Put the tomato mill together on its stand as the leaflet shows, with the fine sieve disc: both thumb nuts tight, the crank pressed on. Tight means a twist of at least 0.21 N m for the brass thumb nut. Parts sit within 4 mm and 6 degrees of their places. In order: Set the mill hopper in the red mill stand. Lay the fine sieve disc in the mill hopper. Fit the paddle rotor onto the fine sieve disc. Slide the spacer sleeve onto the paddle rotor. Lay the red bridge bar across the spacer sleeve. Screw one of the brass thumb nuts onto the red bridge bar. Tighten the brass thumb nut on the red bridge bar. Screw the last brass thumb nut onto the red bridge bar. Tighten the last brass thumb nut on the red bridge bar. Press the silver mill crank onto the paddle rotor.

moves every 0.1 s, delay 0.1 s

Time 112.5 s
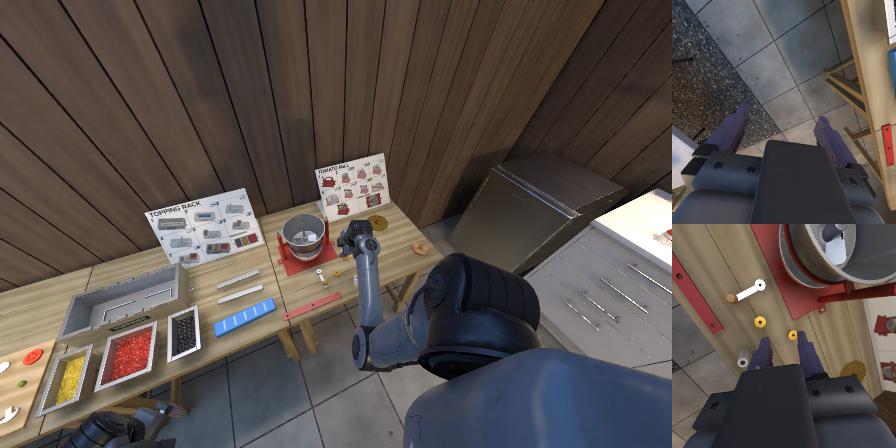C548 R507699387474594522483473595038e526654285 L399686244500600500528500596094e472641191 E426548

R522522475491491488500
R521519479492492489500
R519515482493494491500
R515512484494495493500e519502497
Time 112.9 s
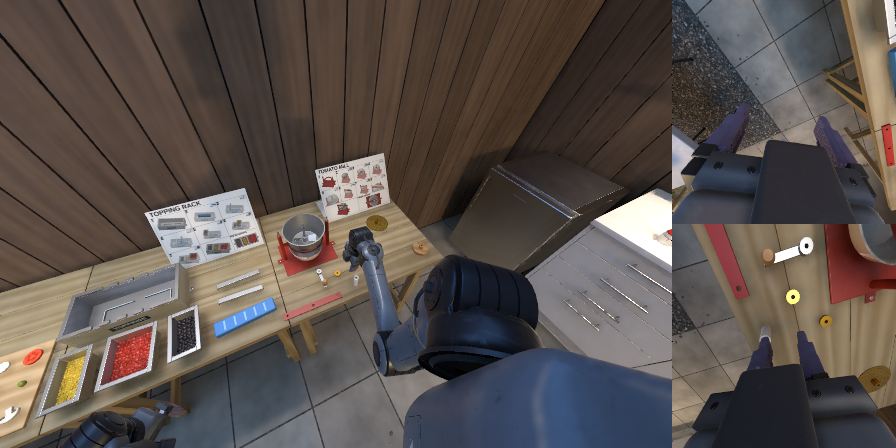C548 R517709376491599507465490593038e539657284 L399686244500600500528500596094e472641191 E426548

R511509488496496494500
R507505492498498496500
R504502497499499498500
hold
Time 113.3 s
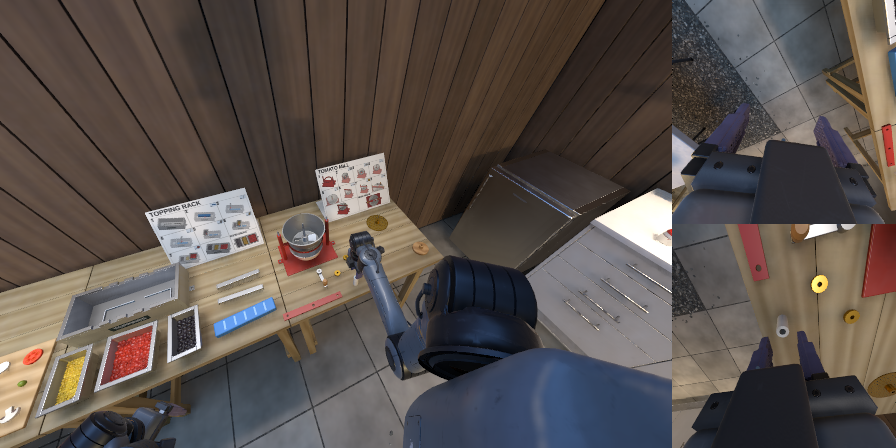C548 R522713371500600501460499592038e546657283 L399686244500600500528500596094e471641191 E426548

hold
hold
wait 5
R500504500
R500508500
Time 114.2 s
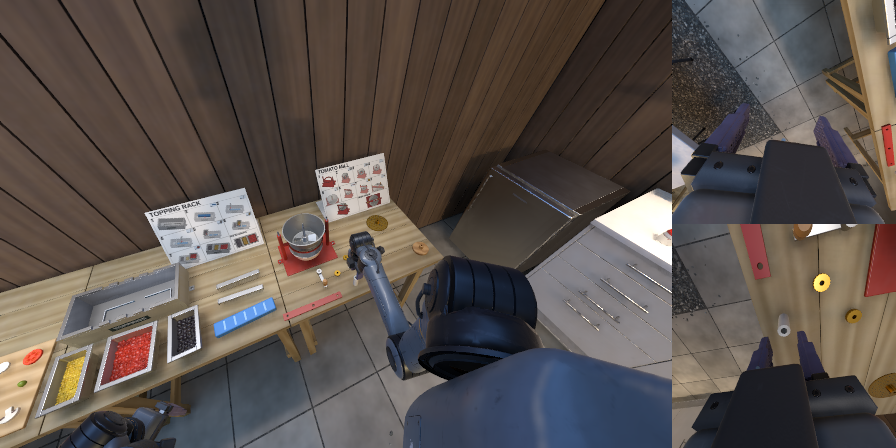C548 R523714371500600500459500591038e546657283 L399686244500600500528500596094e472641191 E426548

R500512500
R500516500
R500517500
R500517499
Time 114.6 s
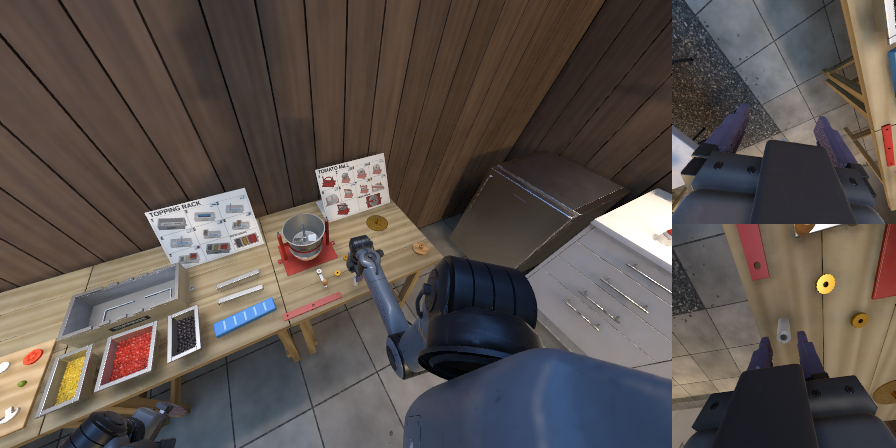C548 R523720371500600500459500591038e546657283 L399686244500600500528500596094e472641191 E426548

R500517500
R500516500
R500513500
R500509500
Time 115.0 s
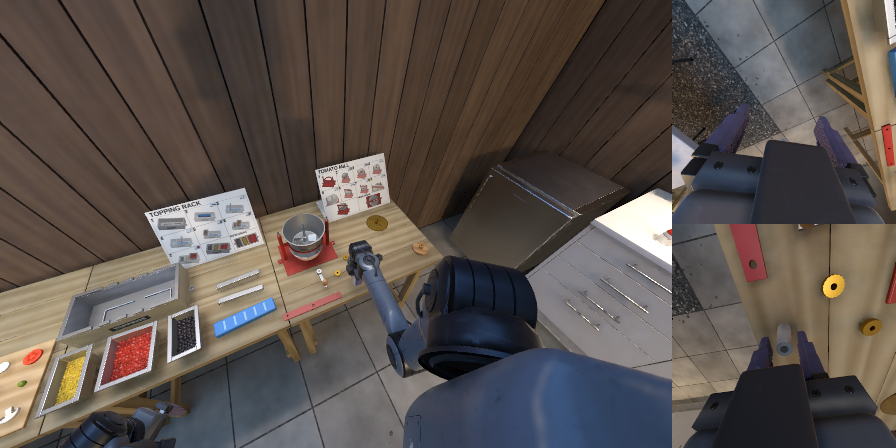C548 R523727370500600500459500591038e546657284 L399686244500600500528500596094e472641191 E426548

R500505500
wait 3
R500500500500500500495
hold
hold
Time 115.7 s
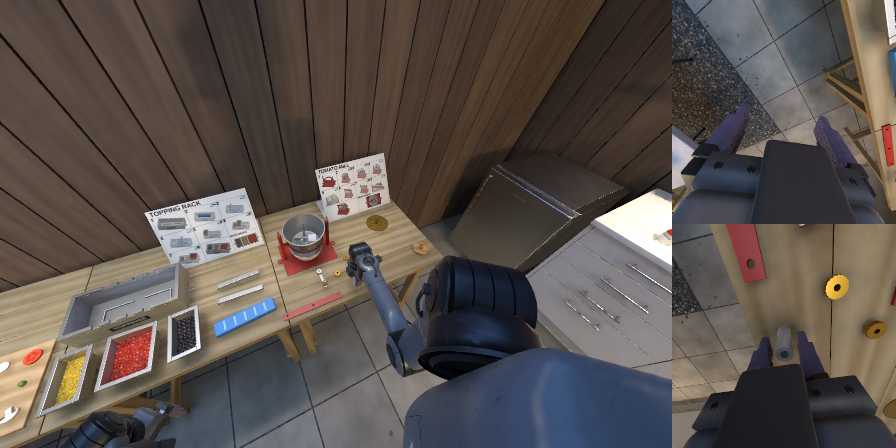C548 R523729370500600500459500591038e546657285 L399686244500600500528500596094e472641191 E426548

hold
R500500500500500500495
hold
R500500500500500500495
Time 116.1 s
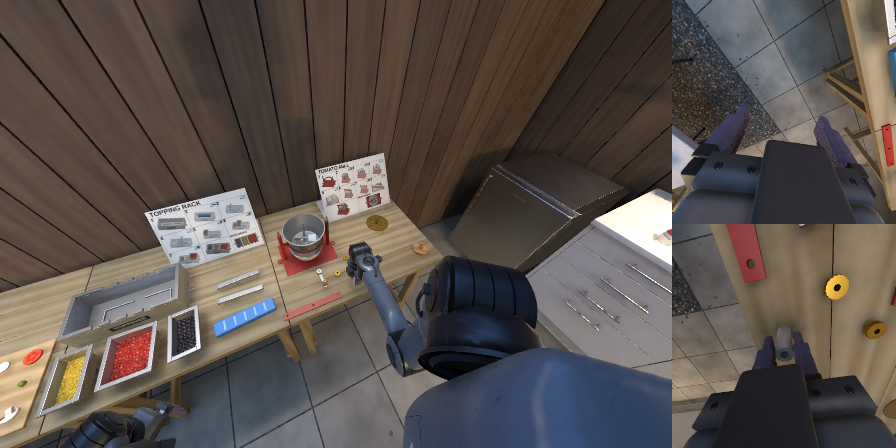C548 R523729371500600500459500591028e546657285 L399686244500600500528500596094e472641191 E426548

hold
R500500500500500500495
hold
R500500500500500500495
